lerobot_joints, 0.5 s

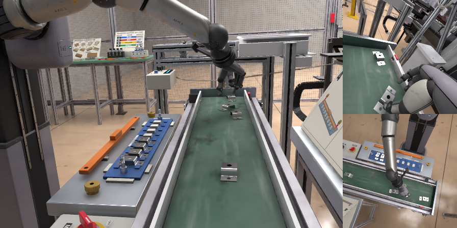R joints 105 8 29 54 9 -35 -44, 636 1 958, -18 22 -96, 78 62 0, 27, tips 12 12 104, 13 67 105, 5 36 62, -8 34 55. Torso joints 829. Base. Camera 609 -908 1138, -16 95 -26, 99 15 -5
{"j1.pos": 105.4, "j2.pos": 8.2, "j3.pos": 29.1, "j4.pos": 53.6, "j5.pos": 9.2, "j6.pos": -35.1, "j7.pos": -44.3, "grip.pos": 34, "thumb_x.pos": 12.3, "thumb_y.pos": 11.9, "thumb_z.pos": 104.2, "index_x.pos": 12.9, "index_y.pos": 67.0, "index_z.pos": 105.3, "middle_x.pos": 5.5, "middle_y.pos": 36.5, "middle_z.pos": 62.3, "ring_x.pos": -8.2, "ring_y.pos": 33.9, "ring_z.pos": 55.2, "t1.pos": 829.2, "forward.pos": 0.0, "left.pos": 0.0, "turn_left.pos": 0.0}

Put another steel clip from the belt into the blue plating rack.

{"j1.pos": 104.4, "j2.pos": 7.8, "j3.pos": 29.4, "j4.pos": 52.0, "j5.pos": 9.2, "j6.pos": -35.1, "j7.pos": -44.7, "grip.pos": 34, "thumb_x.pos": 12.0, "thumb_y.pos": 11.2, "thumb_z.pos": 104.6, "index_x.pos": 12.4, "index_y.pos": 67.6, "index_z.pos": 105.3, "middle_x.pos": 5.5, "middle_y.pos": 36.5, "middle_z.pos": 61.8, "ring_x.pos": -8.2, "ring_y.pos": 33.9, "ring_z.pos": 55.3, "t1.pos": 829.2, "forward.pos": 0.1, "left.pos": -0.2, "turn_left.pos": 0.0}
